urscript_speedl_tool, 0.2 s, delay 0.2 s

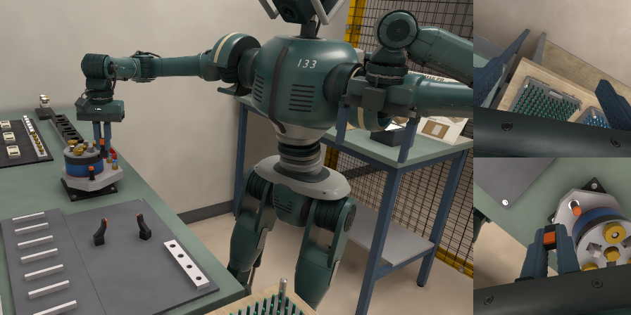R -335 380 964, 0 100 0, -100 0 -6, 11. L 264 234 668, 0 100 0, 77 0 -64, 110. Base. Camera 536, 2 38 93, 100 -6 0

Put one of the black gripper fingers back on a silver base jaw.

speedl(in_tool([-0.159, 0.132, -0.060, 0.01, 0.02, -0.01]), a=5) # right
rq_move(255) # right
speedl(in_tool([0.000, 0.000, 0.000, 0.00, 0.00, 0.00]), a=5) # left
rq_move(0) # left
set_base([0.000, 0.000, 0.00])
